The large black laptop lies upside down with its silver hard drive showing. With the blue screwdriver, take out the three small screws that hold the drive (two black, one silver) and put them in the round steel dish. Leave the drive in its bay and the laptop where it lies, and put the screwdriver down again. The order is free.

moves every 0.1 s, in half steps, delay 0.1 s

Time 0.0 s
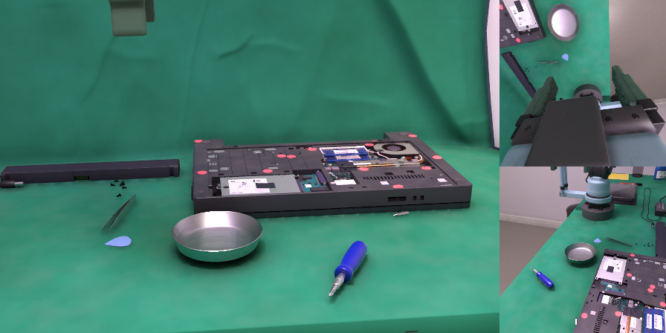C520 R471513393500600500507500400094

hold
R504506500498496501500
R513514501498492501490
R532530504494482502500
R551548507492472506481
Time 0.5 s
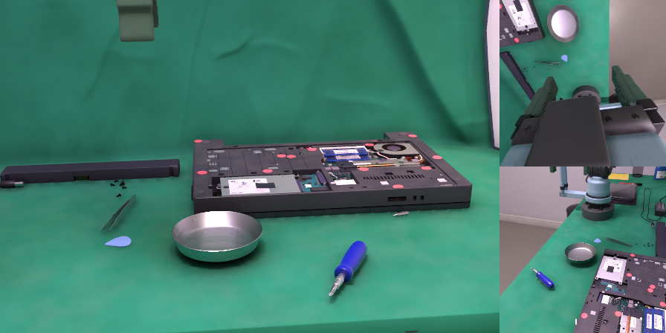C520 R474516393499600498513498401091

R564562508489462509500
R573570509487458510489
R575572510487456510500
R577574509487454512491
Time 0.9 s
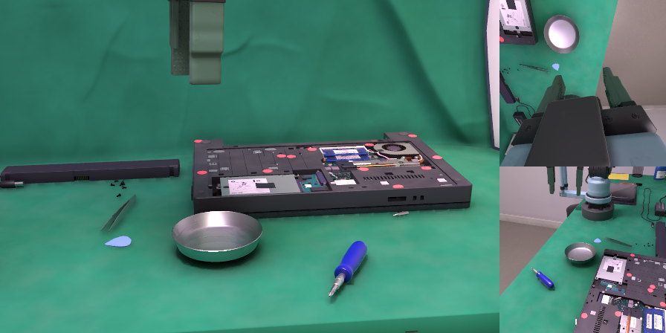C520 R488530395494599488541492409066

R577574509488454513500
R578576511489454515491
R580576510489456515500
R577574509492456516495
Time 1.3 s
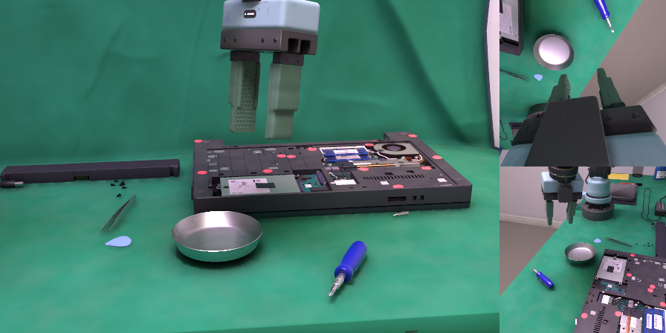C520 R504545397489597478569491428048

R577574509492460516500
R575576510493464516500
R574574511495468513500
R567570509496474510500
